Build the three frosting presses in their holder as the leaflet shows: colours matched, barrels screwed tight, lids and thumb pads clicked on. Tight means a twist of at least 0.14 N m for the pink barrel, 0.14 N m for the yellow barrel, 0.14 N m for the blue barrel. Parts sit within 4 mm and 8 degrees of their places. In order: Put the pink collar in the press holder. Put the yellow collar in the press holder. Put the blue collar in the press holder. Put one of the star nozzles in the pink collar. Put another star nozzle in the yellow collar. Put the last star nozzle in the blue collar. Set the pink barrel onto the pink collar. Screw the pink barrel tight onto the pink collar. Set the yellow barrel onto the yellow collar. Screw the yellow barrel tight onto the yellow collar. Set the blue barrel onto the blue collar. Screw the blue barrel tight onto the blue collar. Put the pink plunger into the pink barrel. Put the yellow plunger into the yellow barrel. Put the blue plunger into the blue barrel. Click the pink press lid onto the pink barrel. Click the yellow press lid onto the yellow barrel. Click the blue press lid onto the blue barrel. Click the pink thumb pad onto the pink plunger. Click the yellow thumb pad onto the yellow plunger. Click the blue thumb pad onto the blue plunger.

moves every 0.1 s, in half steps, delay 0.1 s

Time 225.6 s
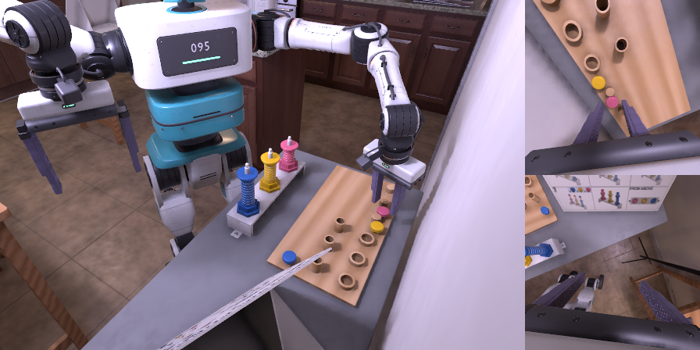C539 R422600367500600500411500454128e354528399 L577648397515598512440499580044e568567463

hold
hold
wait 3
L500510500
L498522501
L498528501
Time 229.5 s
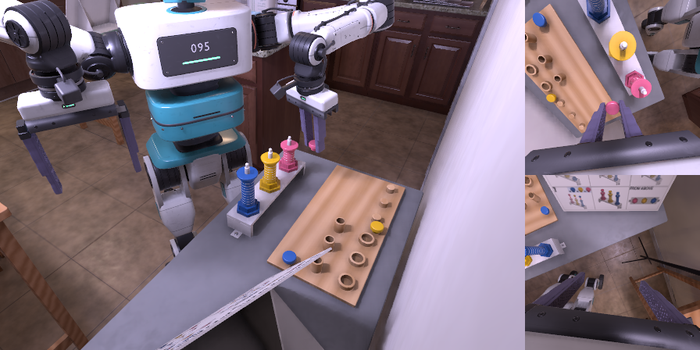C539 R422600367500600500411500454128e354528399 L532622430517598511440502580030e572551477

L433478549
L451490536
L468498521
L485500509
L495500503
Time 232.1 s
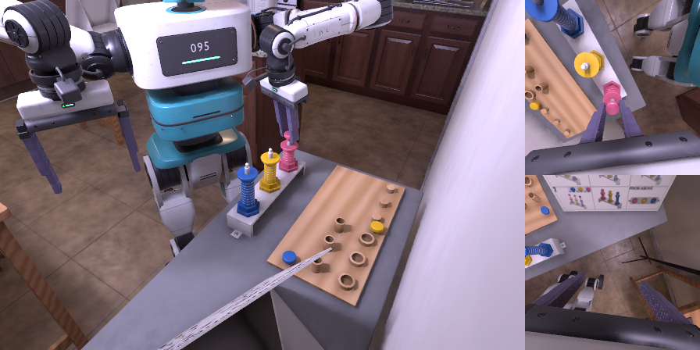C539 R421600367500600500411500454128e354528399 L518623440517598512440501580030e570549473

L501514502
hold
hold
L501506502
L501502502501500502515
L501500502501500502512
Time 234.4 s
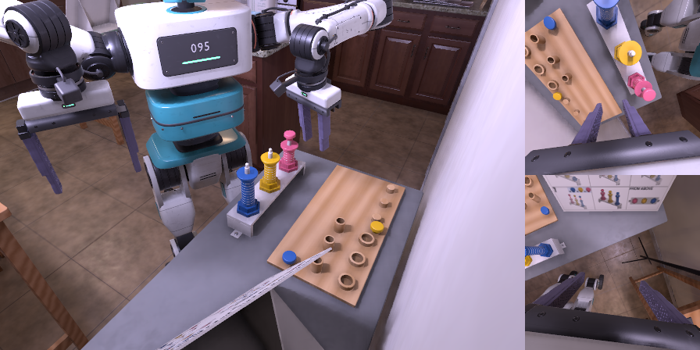C539 R422600367500600500411500454128e354528399 L535618422517597516437499578047e569549472

L567552428501498495500e486522464
L566552426501498495500
L566552426500498496500
L567552428500498496500
L568552427499498494500
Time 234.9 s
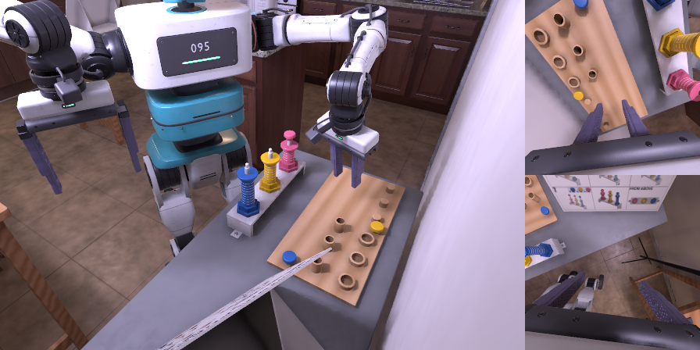C539 R422600367500600500411500454128e354528399 L551631404520596519435498576044e565557461

L567552428500498493500
L558550433501498495500
L549546445500498496500
L531540466
L514532485
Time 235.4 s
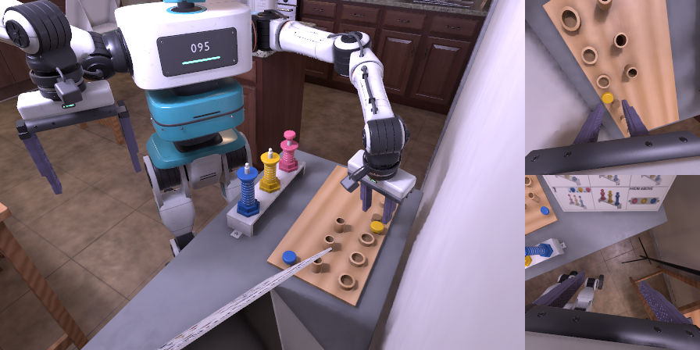C539 R422600367500600500411500454128e354528399 L569645386522595522433499574044e553568446

Re502500499 L503518494e494502494
hold
hold
L500500500
hold
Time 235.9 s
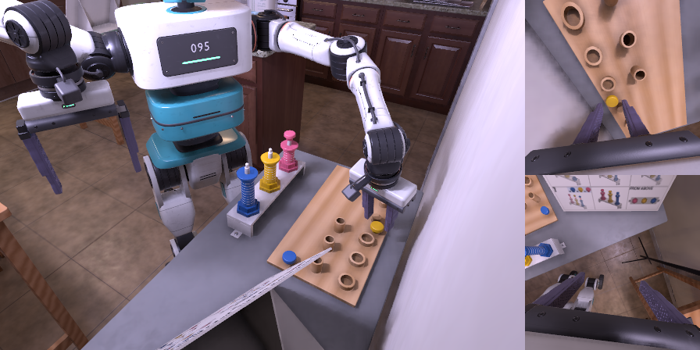C539 R422600367500600500411500454128e354528399 L569648385523595521433500574044e551570444

hold
hold
L500510500
L503522501
L503528501
L500526500
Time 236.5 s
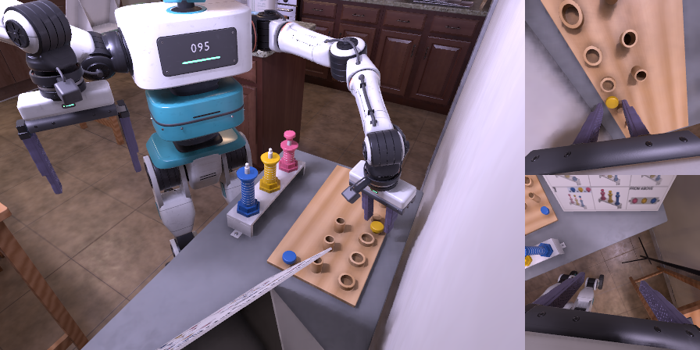C539 R422600367500600500411500454128e354528399 L570650385523595521433500574044e551571444

L498520501
L500510500
hold
hold
L499500498500500500460
L500500500500500500460
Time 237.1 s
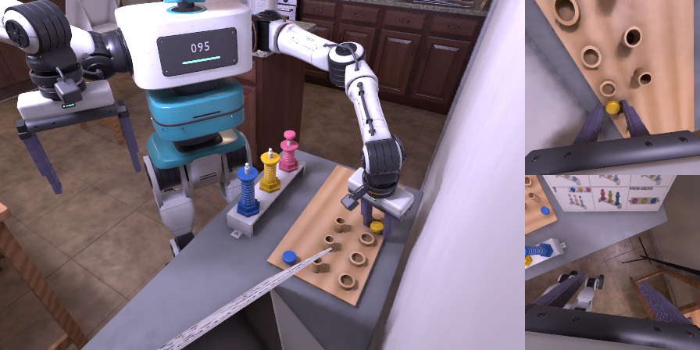C539 R422600367500600500411500454128e354528399 L570655385523595521433500575044e550573444

L500500500500500500460
L500500500
hold
L500500500500500500469
hold
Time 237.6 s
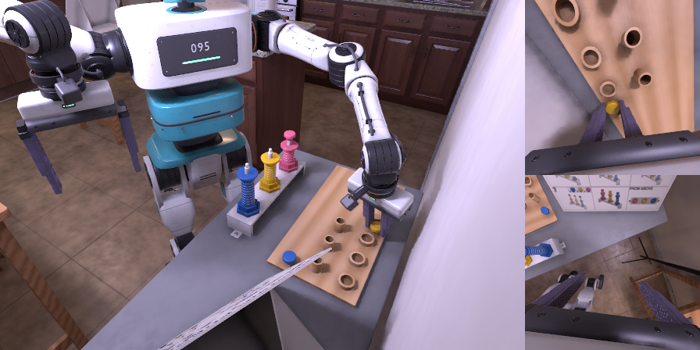C539 R422600367500600500411500454128e354528399 L570655385523595521433500575031e550573444

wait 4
L498484501
L495464503
L471450515
L446444527
L429444537e525452527
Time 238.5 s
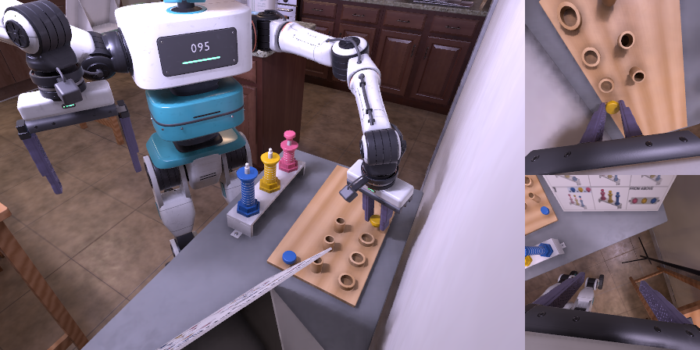C539 R422600367500600500411500454128e354528399 L567648386524595520433501575030e553569446

L417446544
L414448546
L413450545
L413448545
L414448546e494468501
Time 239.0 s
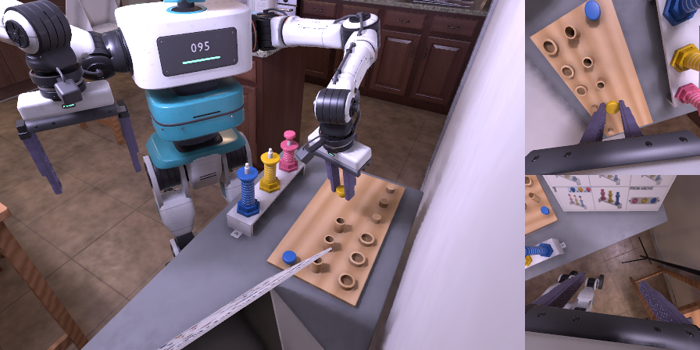C539 R422600367500600500411500454128e354528399 L548635396524595520434502575030e558558452

L414448546e487464498
L411448546e483466494
L410448544e474454492
L413450545e467444492
L418462542e469458491
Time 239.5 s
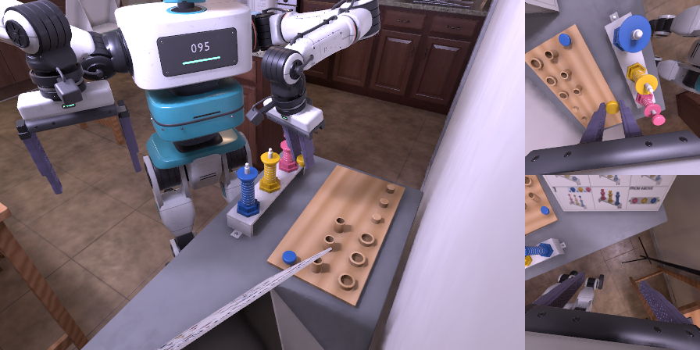C539 R422600367500600500411500454128e354528399 L524621408524595520434501575030e555548452

L425476538e471476487
L445488528e478488487
L466496518e486494492
L483500507
hold
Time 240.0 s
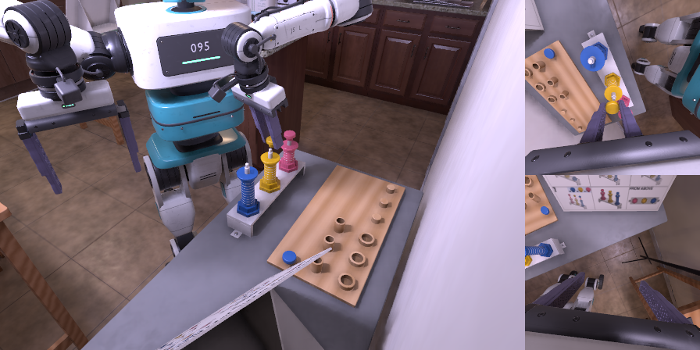C539 R422600367500600500411500454128e354528399 L506613418524595520433501575030e548541450

hold
hold
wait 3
L500506500
L500510500
L501516502
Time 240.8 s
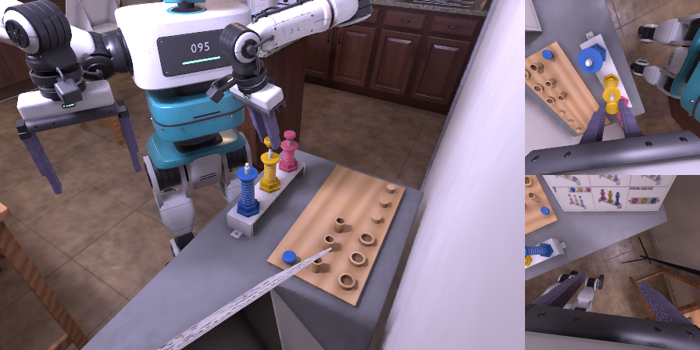C539 R422600367500600500411500454128e354528399 L504614418524595521433500574030e548541449

L500518500
L500516500
L500512500
L500508500
hold
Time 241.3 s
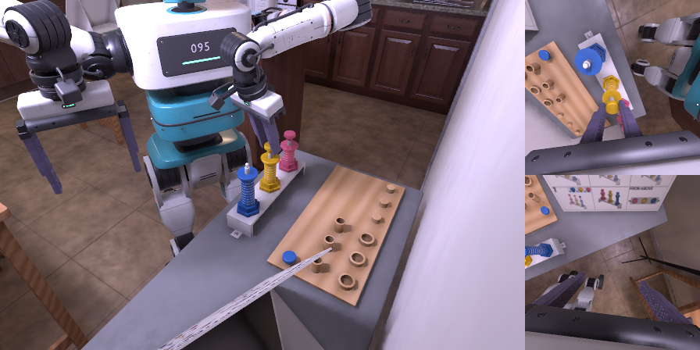C539 R422600367500600500411500454128e354528399 L504617418524595521433500574030e548543449

hold
L502508499
L500510500
L500514500
L502514499
hold
L501516502501500502500
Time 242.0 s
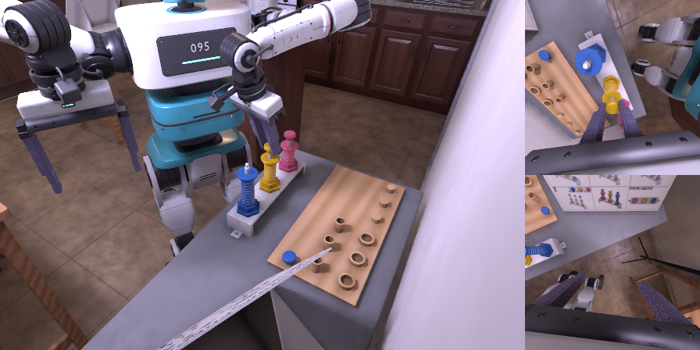C539 R422600367500600500411500454128e354528399 L504618418524595521433500574030e548543448

hold
hold
L503508501
L501502502501500502514
L501500502500500500512
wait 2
